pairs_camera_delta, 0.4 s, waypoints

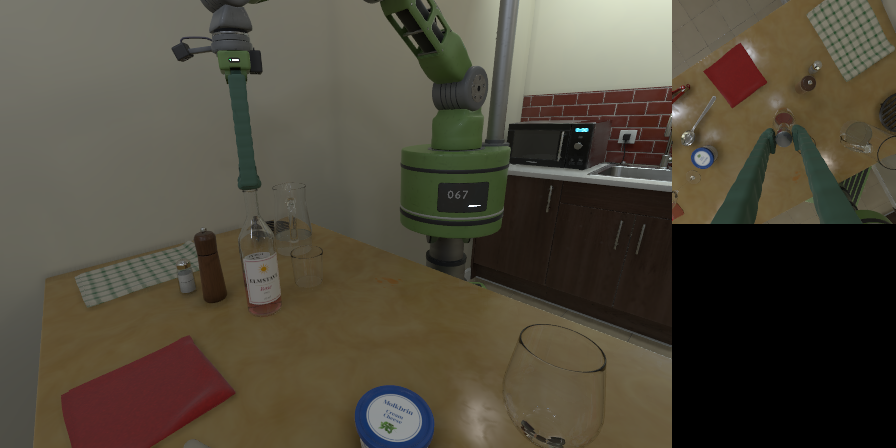R -172 -93 645, 4 95 32, -28 -29 91, 33. Camera 1320, -4 -95 -32

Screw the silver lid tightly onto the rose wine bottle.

position x=+1 y=+17 z=+5 rotation rx=+0.1 ry=+0.1 rz=-0.3 grip=-12
